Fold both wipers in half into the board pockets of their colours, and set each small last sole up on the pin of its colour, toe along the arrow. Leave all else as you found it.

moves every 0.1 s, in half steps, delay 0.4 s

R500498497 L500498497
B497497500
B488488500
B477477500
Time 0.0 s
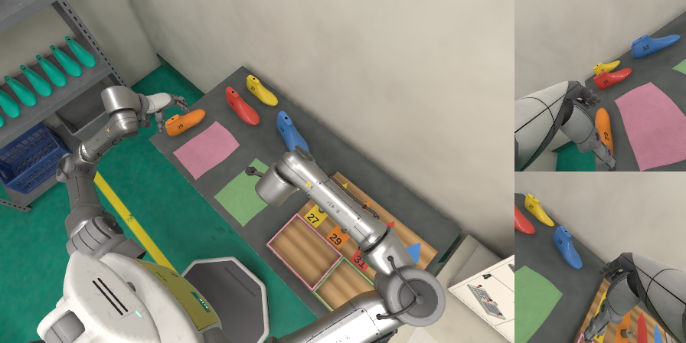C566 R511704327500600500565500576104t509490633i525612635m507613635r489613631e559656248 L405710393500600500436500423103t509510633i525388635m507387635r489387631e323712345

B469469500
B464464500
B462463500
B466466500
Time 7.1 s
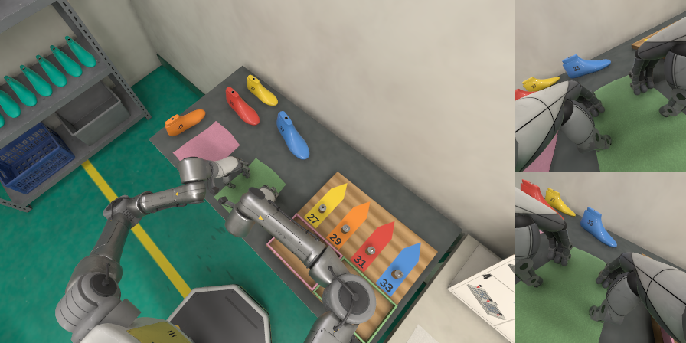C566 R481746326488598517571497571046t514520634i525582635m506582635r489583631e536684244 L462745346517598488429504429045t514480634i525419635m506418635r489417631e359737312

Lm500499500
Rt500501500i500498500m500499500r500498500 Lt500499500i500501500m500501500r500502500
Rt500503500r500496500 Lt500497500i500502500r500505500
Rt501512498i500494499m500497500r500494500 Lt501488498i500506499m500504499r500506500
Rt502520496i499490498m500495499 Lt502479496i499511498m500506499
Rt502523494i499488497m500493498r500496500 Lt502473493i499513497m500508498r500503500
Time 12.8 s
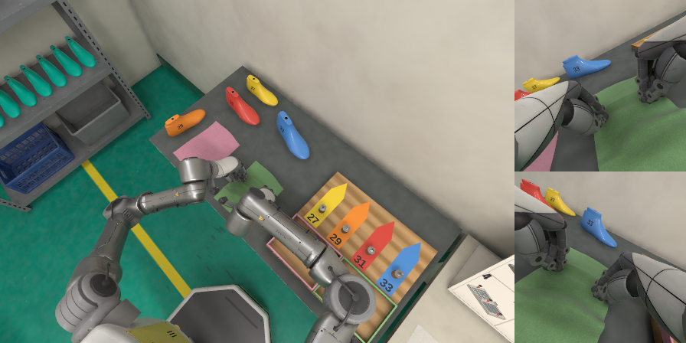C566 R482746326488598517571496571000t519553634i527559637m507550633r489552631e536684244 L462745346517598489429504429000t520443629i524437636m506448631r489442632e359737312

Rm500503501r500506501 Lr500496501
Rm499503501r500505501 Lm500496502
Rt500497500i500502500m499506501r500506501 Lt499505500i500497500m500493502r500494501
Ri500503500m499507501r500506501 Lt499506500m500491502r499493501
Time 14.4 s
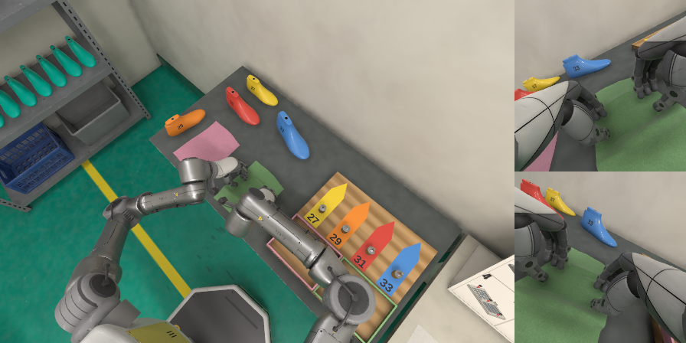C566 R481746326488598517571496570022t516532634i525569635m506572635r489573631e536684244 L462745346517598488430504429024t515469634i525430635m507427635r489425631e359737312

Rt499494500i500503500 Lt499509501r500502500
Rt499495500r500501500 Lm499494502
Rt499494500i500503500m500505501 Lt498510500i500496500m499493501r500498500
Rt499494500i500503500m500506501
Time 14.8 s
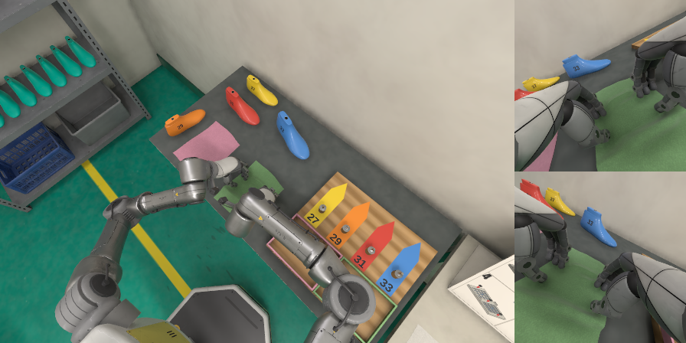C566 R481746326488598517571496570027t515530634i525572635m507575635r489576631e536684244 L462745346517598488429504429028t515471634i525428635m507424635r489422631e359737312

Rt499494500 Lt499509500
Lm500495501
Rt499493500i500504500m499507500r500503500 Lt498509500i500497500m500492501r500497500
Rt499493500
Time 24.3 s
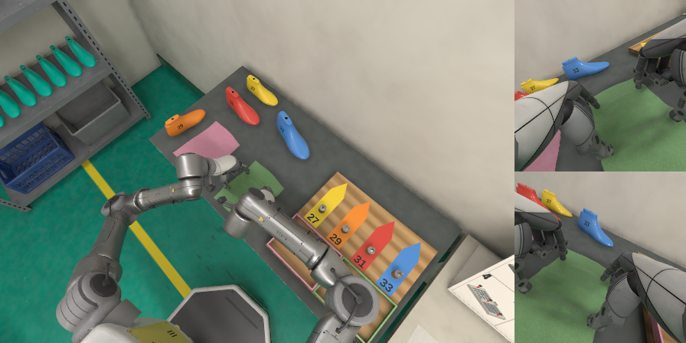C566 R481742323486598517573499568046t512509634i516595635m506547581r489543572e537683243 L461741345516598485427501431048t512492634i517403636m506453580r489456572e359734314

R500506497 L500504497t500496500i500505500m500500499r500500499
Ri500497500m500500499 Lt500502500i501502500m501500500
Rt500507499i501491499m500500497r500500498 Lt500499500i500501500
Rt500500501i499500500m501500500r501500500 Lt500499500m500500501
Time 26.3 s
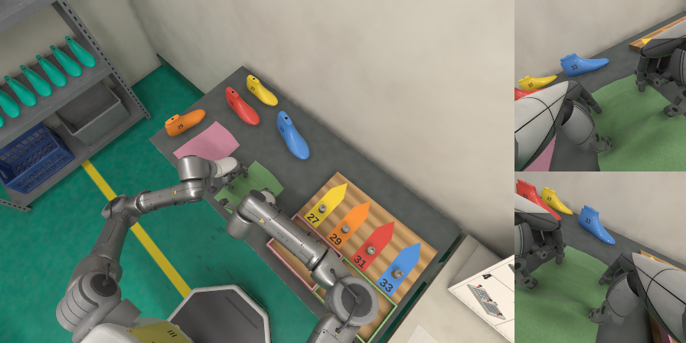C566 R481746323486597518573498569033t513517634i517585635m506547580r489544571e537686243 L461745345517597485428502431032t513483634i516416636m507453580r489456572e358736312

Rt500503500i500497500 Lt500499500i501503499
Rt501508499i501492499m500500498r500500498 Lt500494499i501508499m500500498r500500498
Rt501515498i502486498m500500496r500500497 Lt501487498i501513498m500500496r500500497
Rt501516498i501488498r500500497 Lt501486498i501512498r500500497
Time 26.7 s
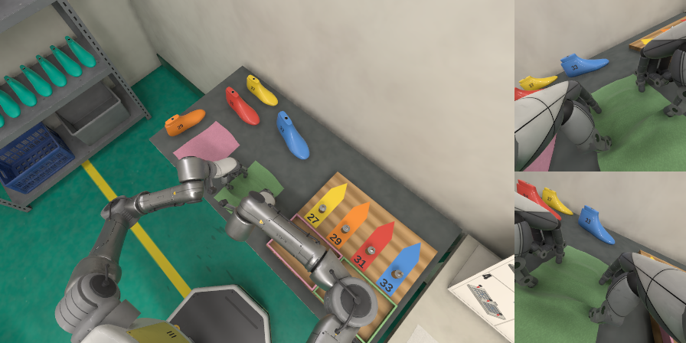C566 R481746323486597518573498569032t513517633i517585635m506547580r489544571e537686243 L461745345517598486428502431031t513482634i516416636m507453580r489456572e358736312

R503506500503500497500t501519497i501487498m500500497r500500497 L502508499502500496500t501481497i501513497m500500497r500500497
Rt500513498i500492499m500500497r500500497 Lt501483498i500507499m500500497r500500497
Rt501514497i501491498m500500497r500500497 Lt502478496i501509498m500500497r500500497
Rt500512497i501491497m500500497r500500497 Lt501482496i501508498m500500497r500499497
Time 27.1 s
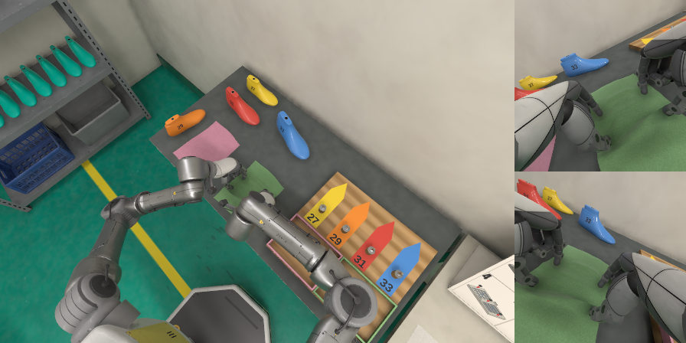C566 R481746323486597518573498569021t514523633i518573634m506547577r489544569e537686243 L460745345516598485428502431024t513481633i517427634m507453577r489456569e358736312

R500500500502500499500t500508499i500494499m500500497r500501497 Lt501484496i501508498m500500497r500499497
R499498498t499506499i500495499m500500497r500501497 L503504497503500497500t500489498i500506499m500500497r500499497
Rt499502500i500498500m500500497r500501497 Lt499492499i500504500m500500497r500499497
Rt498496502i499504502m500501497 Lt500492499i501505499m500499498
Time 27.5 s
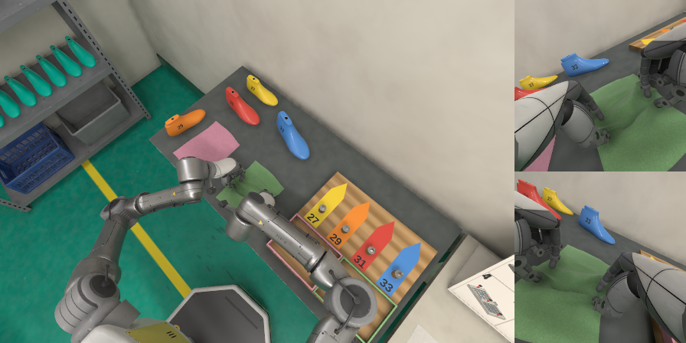C566 R481747323487597519573497569000t517541630i519560631m507547573r489544565e537686243 L461746345517597485428503431002t516465631i519440631m507453573r489456565e357737312

Rt498493503i498508503m500502499r500502499 L500502497t500494499i501504499m500499498r500499498
Rt498493503m500501501r500501501 Lt499497500i500501501r500499499
Rt498488503i499508502m500499509r500498507 Lt499500500i499499501m500499499r500499499
Rt497486503m500499508r500498507 Lt499502501i499497501
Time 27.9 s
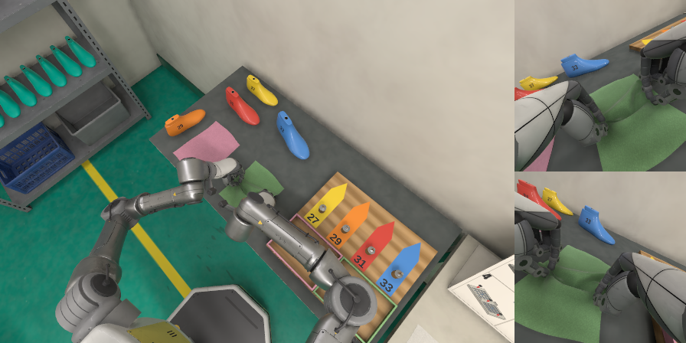C566 R481747323487597519573496569000t518543631i518558632m507547569r489545561e537686243 L461746345518597487428504431000t517459631i519443631m507453569r489455561e357737311

Rt497485503r500499506 Lt499503501i499497501m500500501r500500501
Rt497486503m500500502r500500505 Lt498504502i499496502m500500503r500501502
Rt497486503m500500502 Lt498505502m500501504r500501503
Rt497485502m500500502 Lm500501504r500501504
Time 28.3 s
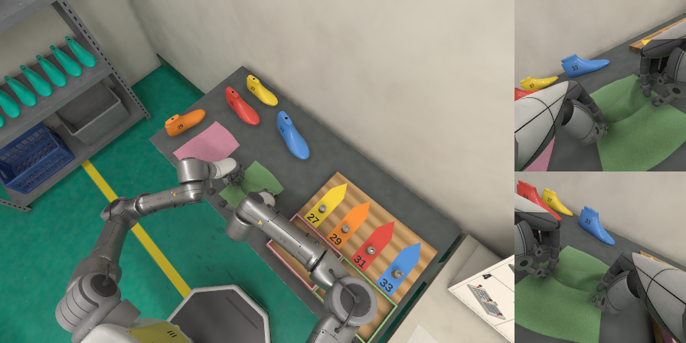C566 R481747324487597519573496569001t517540632i517567635m507547574r489544565e537686243 L461746345519597487428504431000t517459631i518442633m507452568r489453560e357737311

Rt497485502m500500502 Lm500501504r500501504
Rt497485502m500500502 Li500498501m500500503r500501503
Lm500500503r500501503
Rt497486502 Lm500500503
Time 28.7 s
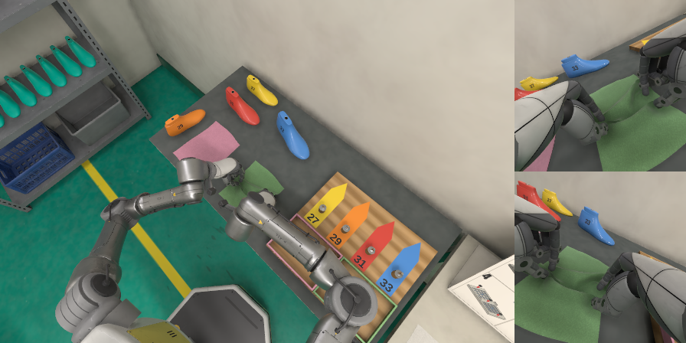C566 R481746324487597519573496569007t516535634i517569635m507547578r489544572e537686243 L461746345519597487428504431000t517459632i517439634m507453572r489455563e357737311

Lr500501502
Rt497485502 Lt499505502i499497501m500500502
Lr500500501
Lr500500501
Li500498501m500500501
Lr500500501
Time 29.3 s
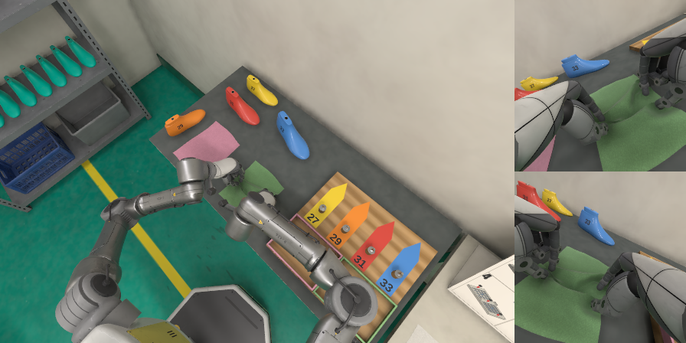C566 R481746324487597519573496569010t516532634i517569635m507547580r489544572e537686243 L461746345519597487428505431000t517459632i517439635m507453577r489457569e357737311

R498506494502500496500 L500506497502500499500t499507502i500496501
R498504494505500493500 L502504499503500497500t499506502i499495501m499500501r500500501
R495504494508500491500t497486502 L502504499505500496500t498510501i498492500m499500502r500500502
R495502494508500491500 L503502500505500496500t499507502i499496500
R494504492506500492500 L503502500505500496500t498510502i499495500m500500501
R492504491505500493500 Lt498510502i500498500
R490504488 Lt498513501i500495500
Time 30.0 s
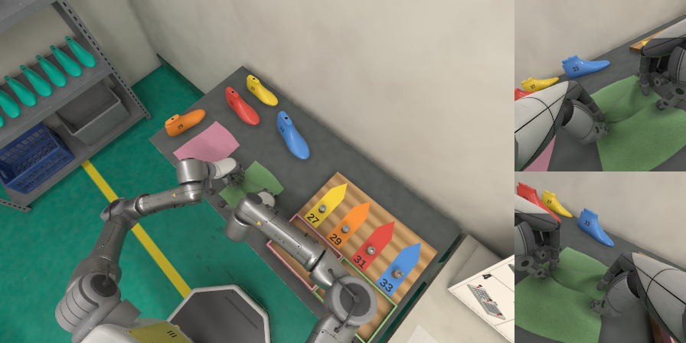C566 R481746324489597521573493568011t515531634i517569635m507547580r489544572e537685243 L461746345520597488428506431000t517460633i517436635m507453579r489456570e357738311

R489506486502498499500t498488502 L500504497t498511501i500499500
R489506486 Lt497515501i499496500
R487506485t498488502e496514501 Lt497516502
R486506486 L497502497t497520502i500494500
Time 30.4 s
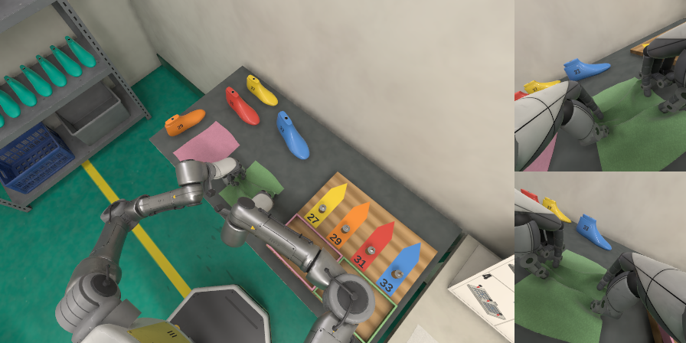C566 R481745323495596526572486568012t515530634i517569635m507547580r489544572e536684244 L462745346522597491428510431005t516464633i516431635m507453581r489456572e356739310

R486506486 Lt497518502i500497500
R486506486 Lt497521501i500495500
R486506486t498487501 Li500498500
R486506486t498486501 Lt497521500i500496500
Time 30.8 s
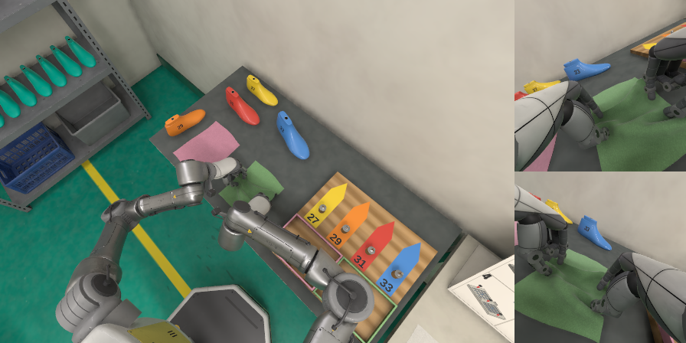C566 R478745321495596527572485568010t515532635i517569635m507547580r489544572e535685244 L462745346522597491428510431011t516468633i516428635m507453581r489456572e357739310

R486506486 Lt497519501
R490506488 Lt497519501i500497500
R492506491
hold
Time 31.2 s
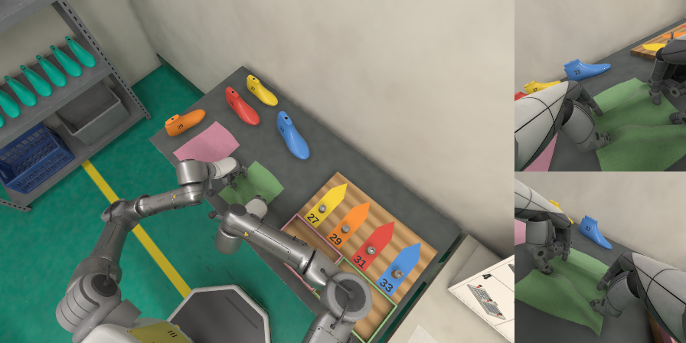C566 R476745319495596527572485568010t515532635i517569635m507547580r489544572e535685245 L462745346522597491428510431021t514476633i517423635m507453581r489456572e357739310

hold
R498504494 Lt498515501
R498502494 Lt498514501
R498498494498500501500t498487501
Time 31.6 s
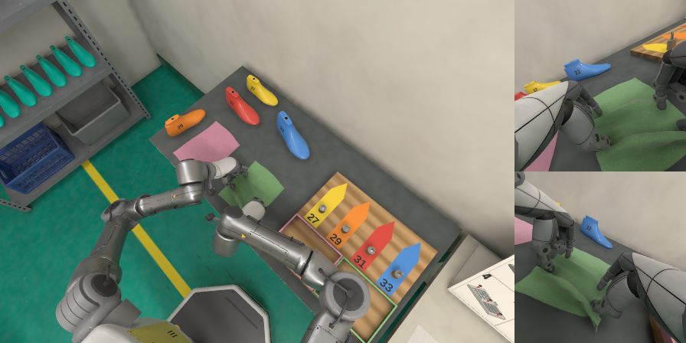C566 R475745317495596527572485568010t515532634i517569635m507547580r489544572e534686245 L462745346522597491428510431028t513481634i517420635m507453581r489456572e357739310

R499494496495500504500 Lt498514500
R502490499495500504500t498491500i499502500 Lt498513500
R504488502495500504500t499497500
R505490503497500505500t501504499i500504500
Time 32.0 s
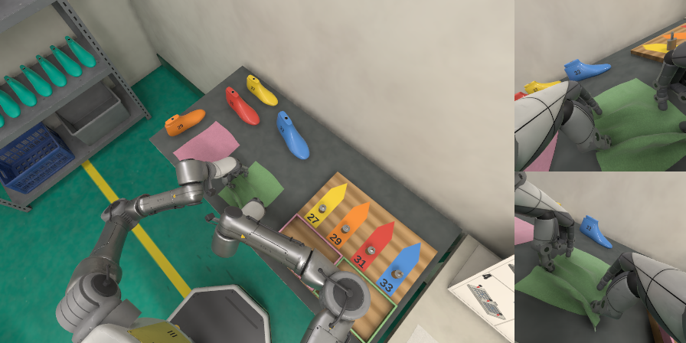C566 R474745317495596526572485568015t515527635i517569635m507547580r489544572e534685245 L462745346522597491428510431028t513481634i517420635m507453581r489456572e357738310

R508494506497500505500t501508499
R509498508495500504500t501506499i500504500 Lt498512500
R512498508495500504500t500501499i499504500
R512498508497500505500t500499500
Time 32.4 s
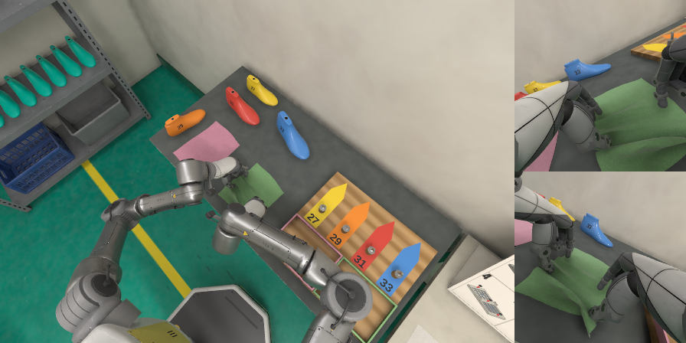C566 R475743317491597523572490569024t513520635i516572635m507547580r489544572e535684245 L462745346522597491428510431028t513481634i517420635m507453580r489456572e357738310

R512498508497500505500t500496500i500505500
R510498510497500505500t500498500i500503500 Lt498511501
R510498510497500505500t499495500i500505500
R512500508497500503500t500498500i500502500
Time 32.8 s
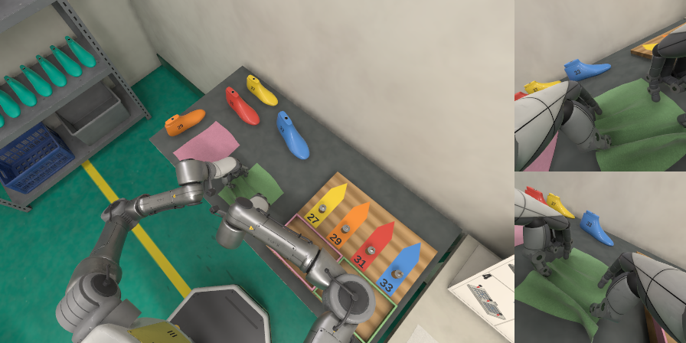C566 R477743319488597519572495569021t514524634i516576635m507547580r489544572e536684244 L462745346522597491428510431028t513480634i517420635m507453581r489456572e357738310

R509500505497500503500t499496500i500504500
R505498503i500503500 Lt498511500
R504498502 Lt498510500
R502500499
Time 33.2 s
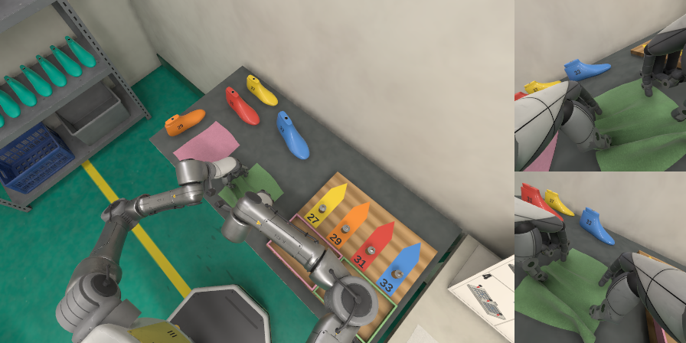C566 R479743321485597517573499569027t514521634i516581635m507547580r489544572e537684243 L462745346522597491428510431027t513480635i517420635m507453580r489456572e357738310

R499502498t500499500
hold
R500500497
R500502497 L497508497500502500500t498509500
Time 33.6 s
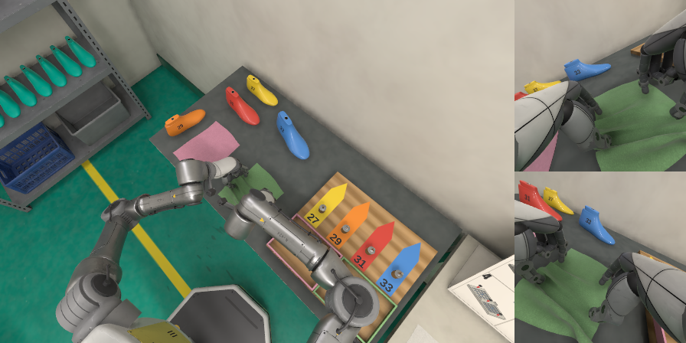C566 R480743322484598516572501569032t513518634i516584635m507547580r489544572e538684243 L462745346522597491428510431027t513480634i517420635m507453580r489456572e357738310

L499508496498502501500
R499504498 L499508496498500501500
R499506498 L497508497497500503500
R500506497 L497510497497500505500
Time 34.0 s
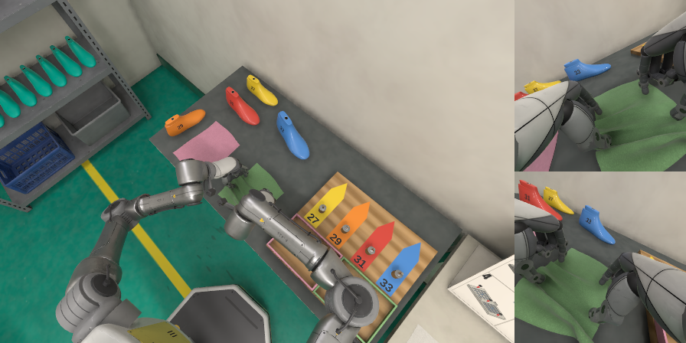C566 R480744322484597516573501569032t513517634i516584635m507547580r489544572e538685243 L462745346522597491428510431027t514480634i517420635m507453580r489456572e357738310

R500506497 L500510497497500505500
R500506497 L500510497495500504500
R499506498 L497510497495500504500
R499504498 Lt498509501
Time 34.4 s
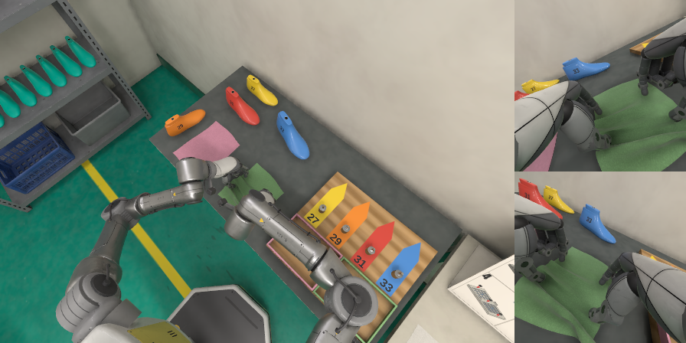C566 R480745322484597516573501569032t513517634i516584635m507547580r489544572e537686243 L462745346520597488428506431027t514479634i517420635m507453581r489456572e358737312

L499508496
hold
hold
R502506499 L500508497
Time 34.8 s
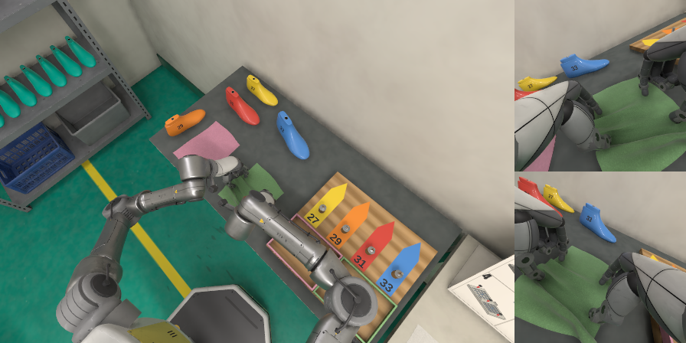C566 R480746322484597516572501569032t513517634i516584635m507547580r489544572e537686243 L462745346517597485428502431026t514479634i517420635m507453580r489456572e359736313

R503506500502500499500t500501500i500499500 Lt499505501i499501500
R504506502t500504500i500496500 L502508499t499500500i500502500
R504508502t501513499i501488499m500500498r500500497 L503508500502500499500t500492499i500508499m500500498r500500498
R505508503503500497500t502522496i502480496m500500496 Lt501484497i501515497m500500496r500500497
Rt502526495i502480495r500500497 L504508502t501482497i501515497r500500497
R507506505t502525495i502485496m500500497r500500497 Lt502477495i502515496m500500497r500500497
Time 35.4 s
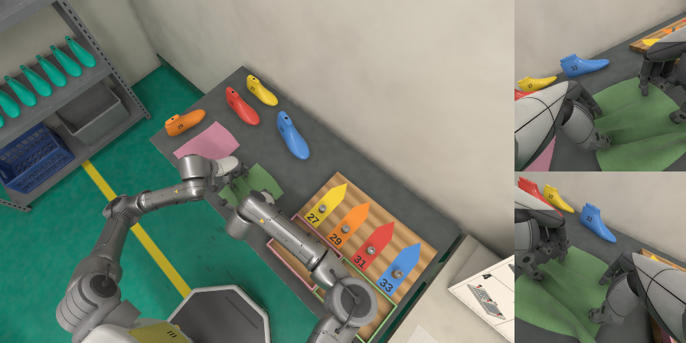C566 R480746323484597516572501569033t513516634i516584635m507547580r489544572e537686243 L462745346517597485428502431026t514479634i516420635m507453580r489456572e359736313

R505502503503502497500t500515497i501491498m500500497r500500497e499510498 L505506503t502477494i502513496m500500497r500500497
R506500501t499507499m500500497r500500497 L506504501503500497500t501480495i501510497m500500497r500500497
R503498500t499502500i500499501m500500497r500500497 L504500499t500489497i501507498m500500497r500499497
R503500500502500499500t499502500m500500497r500501497 L502498499t499493498i500505499m500500497r500499497
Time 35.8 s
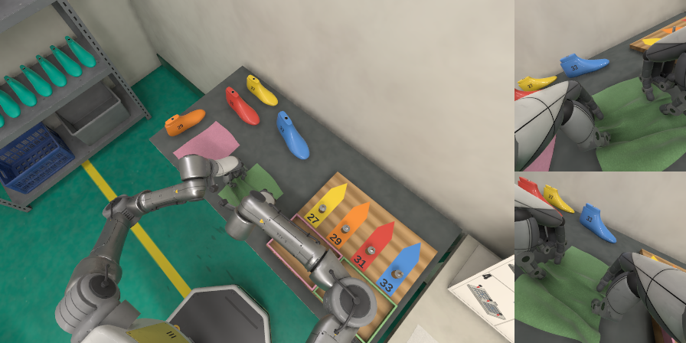C566 R481747323485598516572499569000t517539630i518561631m507547576r489544568e537686243 L462746346516597485428502431009t515470633i518437632m507453576r489456568e359736313

R503500500t499503500i500498500m500500497r500501497 L503500500502500499500t500490497i501508498m500500497r500499497
R506500501502500499500t499507498i500495498m500500497r500501497 L504500502t500489497m500500497r500499497
R507500502503500497500t500510497i501492497m500501498r500501498 Lt500490497i501506498m500499497
Rt500511496i501491497m500501498 L504502502502500499500t501487496i502509497r500499498
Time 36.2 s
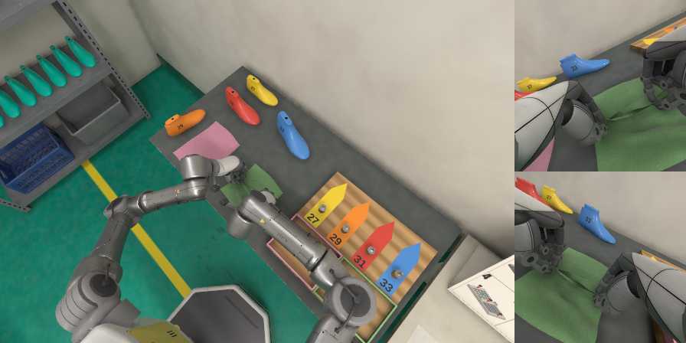C566 R482747324486597518573498569000t517542631i519558631m507547572r489544564e537687243 L463746347517597486428503431000t517458631i518443631m507453572r489455564e360736313

R504502502t500512496i502490497m500501499r500501499 L504502502t501486495i502510496m500499498r500499499
R504502502t500512496i502489496m500501499 L503502500t501486495m500499499
R504502502t501513496i502489496 L504502502t501485495i502512495
R505502503t501514495i502488495 L504502502t501485495
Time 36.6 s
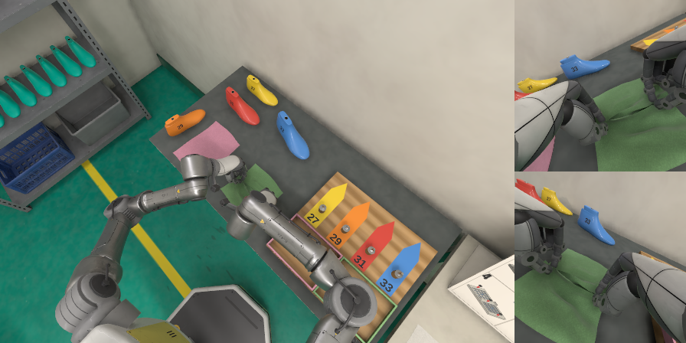C566 R482747325487597519573496569000t518543631i518558632m507548569r489545561e537687242 L464746348518597487428504431000t517459631i518443632m507452569r489455561e360736313

R505502503t501514495 L504502502t501485495
Rt501515495i502487495 Lt501484494i501513494
Rt501515495 Lt501484494
R503502500t501515494 Lt501484494
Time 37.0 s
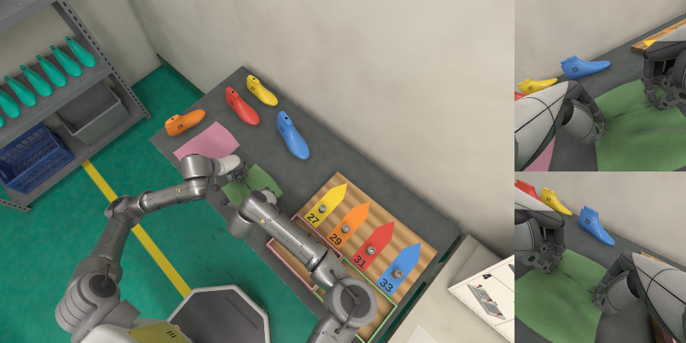C566 R483747325487597519573496569000t517543632i519557632m507549568r489546560e537687242 L464746348518597487428504431000t517458632i519443632m507451567r489454560e360737313

Rt501516494i501486494 Lt501484494
Rt501517494 Lt501484494
Rt501517494 Lt501484494i502514495
Rt501517494 Lt501484494
Rt502517493i503485493 Lt501484494i502514494
Rt501517493 Lt501482494i502515494
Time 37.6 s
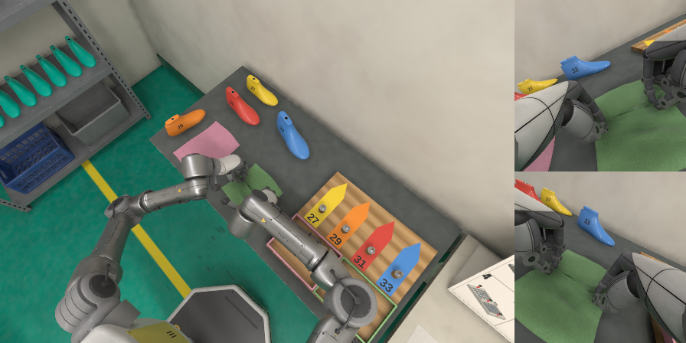C566 R483747326487597519573496569000t517543632i518556633m507549568r489546560e537687242 L464746348518597487428504431000t517458632i519443632m507451567r489454560e361736313

Rt502517493 Lt501482494
Rt501517493 Lt501482493
Rt501517493i501487494 Lt502481493i502516493
Rt501517493 Lt502481493
R503504497t501516493 Lt502481493
Rt501516494 Lt502481493i503516493
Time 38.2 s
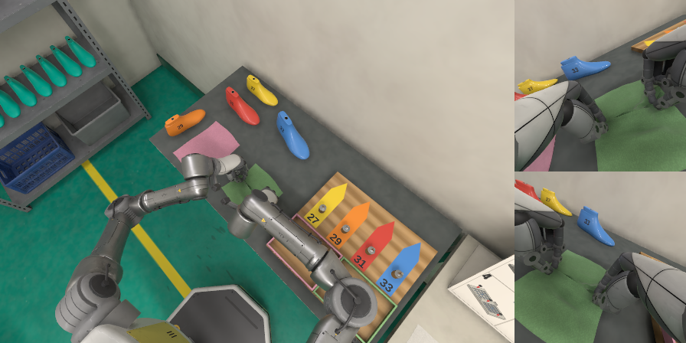C566 R483747326487597519573496569000t518544632i519554632m507549568r489546560e537687243 L465746348519597487428505431000t517458633i519443634m507451567r489454560e361736313

Rt501516494 Lt502481492
R503498497t501516494 L502500499t502480492
R503492497t501517493 L502494499t502480492i503517492
R502488499t501516493 L500488497t502480492
R499484498t501513495i502489496 L500484497t501483494i502515494
R499482496t500506498i501496499 L499482498t500490497i500509497
R499482496t500507498i501494498 L497482497t500493498i500506498
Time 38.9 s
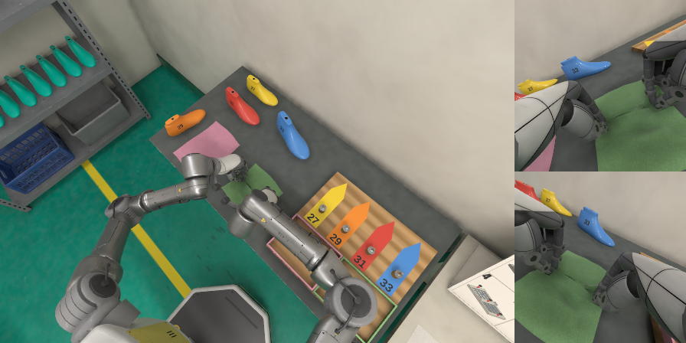C566 R483746326487597519573496569000t518546632i519554632m507549568r489546560e538686242 L465745349518597487428504431000t517458633i519443634m507451567r489454560e361736314

R500482497t499495502i499507502m500498509r500498508 L500482497t501491497i501506498
R502484499t500499502i499503503m499498513r500497511 L502482496t501491497
R502484499 L502482496t501491497
R500484497t500503501i500497501 L500484497t501491497
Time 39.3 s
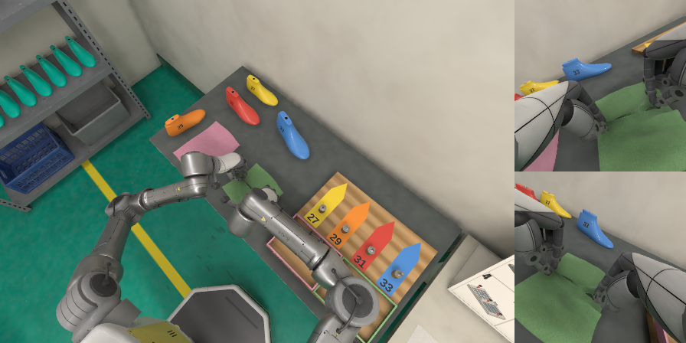C566 R483743326487597519573496569000t518546632i519554633m507549568r489546560e538685243 L465743349518597487428504431000t517458634i518443634m507451567r489454560e361735314

R500484497t500505499i501493498m500501500 L499484498t501491497
R500484497t502515495i503483494m500500497r500501498 L500484500t501491497
Rt501514495i502486495m500500496r500500497 L502488499t501491497
R500496497t501503499i500501500r500500498 Lt501491497
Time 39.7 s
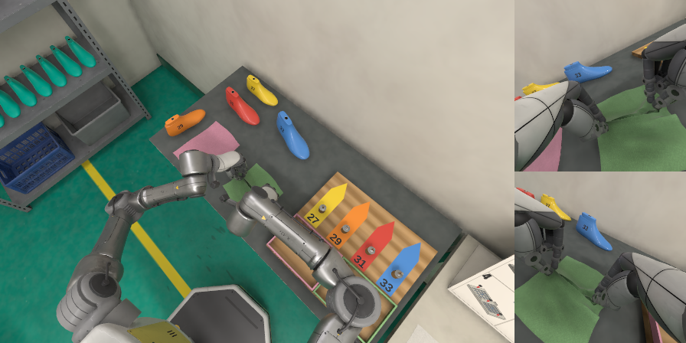C566 R483739326487597519573496569000t517544635i518558636m506547580r489543571e538682243 L465739348518597487428504431000t517458634i518443634m507451567r489454560e362733316

Ri500501500m500500501r500500501 Lt501491497
Lt501491497
Rm500500503r500500502 Lt501491497
Lt501491497
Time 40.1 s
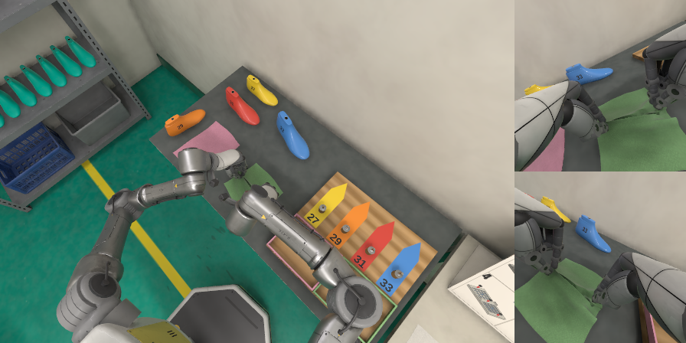C566 R483738326487597519573496569000t517543635i518554635m506547577r489544569e538681243 L465737349518597487428504431000t517458634i518443634m507451567r489454560e362732317

Lt501491497
Lt501491497
Lt501491497
Lt501491497
Rt501504499 L500500497t501491497
R502498499t500502499i499503500r500500501 L502504499t501491497
R504498502498500501500t501503499i500502500 L503508500498500501500t501491497
R507498505t500499499i499505500 L504512502497500503500t501491497
R507498505497500503500t501503499i500502500 L504514502497500503500t501491497
R505498503t500500499i499508501 L504514502t501491497
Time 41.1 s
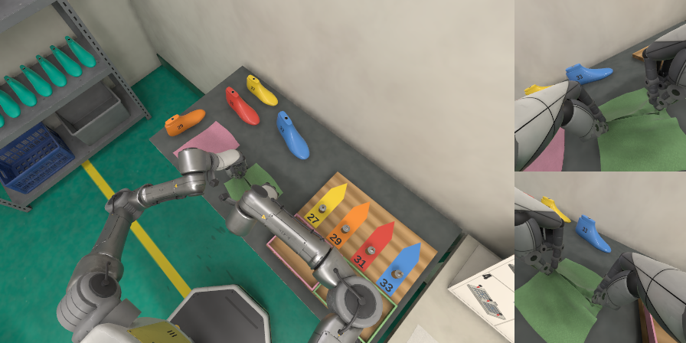C566 R483738326487597519573496569000t517542635i518554635m506547580r489544571e538681243 L465737349518597487428504431000t517458634i518443634m507451567r489454560e362732317

R505498503498500504500t501503499i500503500 L504514502500500503500t501492498i501506498m500500501
R505498503t500499500i499510502 L503510500t500495499i500502500m500499503r500501504
R507498502t499495500i498511501 L502506499498500501500t499502500i499495501m500501506r500501506
R506496501t499492500i498514501 Lt499506500i499492501m500501508r500503508
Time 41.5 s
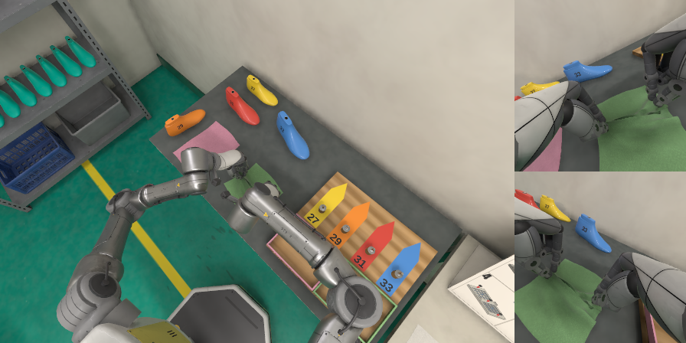C566 R484738327486598517573498569000t517541635i518555635m506547580r489544572e538681243 L465740349517597485428502431000t517458634i518443634m507451567r489454560e363733317

R504496502t498490500i498512499 Lt499504500i499494500m500501505r500502507
R504498502 Lt499506500i499494500r500501505
R506500501i500505499 Lt500502500i500497500m500500502
R507498502498500501500 Lt499505500i499495500
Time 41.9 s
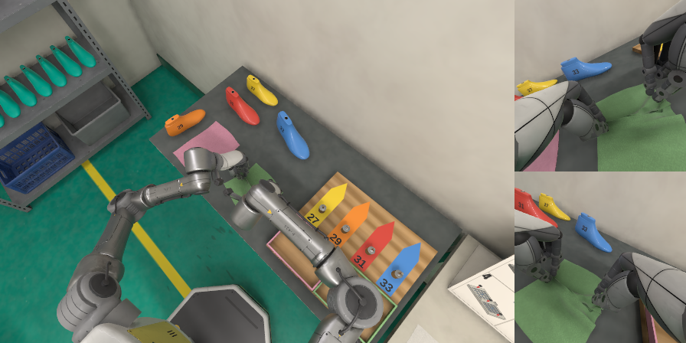C566 R486738328484597516573500569000t517540634i518559637m506547580r489544572e539681242 L466743350516597484428500431000t517458634i518442635m507451571r489455564e364733317

R508498504 L502496499t499506500i499494500m500500502
R508498504498500501500 L503492500m500500502
R508498504498500501500 L506488501498500501500
R507498502500500503500 L507486502m500501501
